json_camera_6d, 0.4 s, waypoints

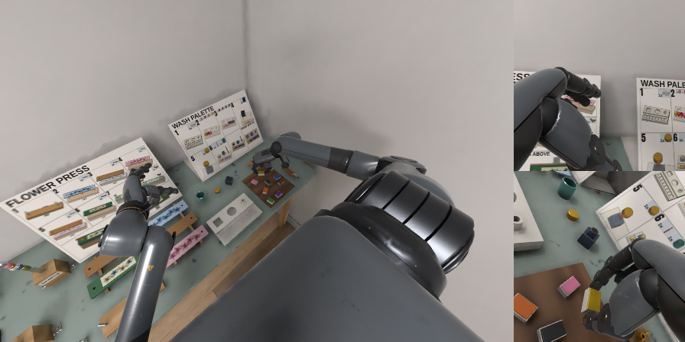R 19 1 839, -1 61 79, -98 -16 10, 13, tips 16 25 124, 25 65 125, 6 43 68, -13 41 60. L -305 28 561, 24 -18 95, 79 60 -8, 96, tips 17 13 122, 29 -106 123, 6 -107 125, -18 -107 121. Base. Camera 1535, 0 -61 -79
{"right": {"position": [0.019, 0.001, 0.839], "rotation": [-0.187, 0.776, -0.603, -0.982, -0.157, 0.103], "gripper": 0.013, "thumb": [0.016, 0.025, 0.124], "index": [0.025, 0.065, 0.125], "middle": [0.006, 0.043, 0.068], "ring": [-0.013, 0.041, 0.060]}, "left": {"position": [-0.305, 0.028, 0.561], "rotation": [0.561, -0.776, -0.289, 0.793, 0.604, -0.083], "gripper": 0.096, "thumb": [0.017, 0.013, 0.122], "index": [0.029, -0.106, 0.123], "middle": [0.006, -0.107, 0.125], "ring": [-0.018, -0.107, 0.121]}, "base": [0.000, 0.000, 0.000]}

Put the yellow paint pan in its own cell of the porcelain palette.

{"right": {"position": [-0.026, 0.069, 0.779], "rotation": [-0.445, 0.679, -0.584, -0.893, -0.382, 0.236], "gripper": 0.000, "thumb": [0.018, 0.036, 0.122], "index": [0.024, 0.054, 0.122], "middle": [0.006, 0.045, 0.064], "ring": [-0.013, 0.042, 0.057]}, "left": {"position": [-0.305, 0.028, 0.560], "rotation": [0.561, -0.776, -0.288, 0.793, 0.604, -0.082], "gripper": 0.096, "thumb": [0.017, 0.013, 0.122], "index": [0.029, -0.106, 0.124], "middle": [0.006, -0.107, 0.125], "ring": [-0.018, -0.107, 0.121]}, "base": [0.000, 0.000, 0.000]}
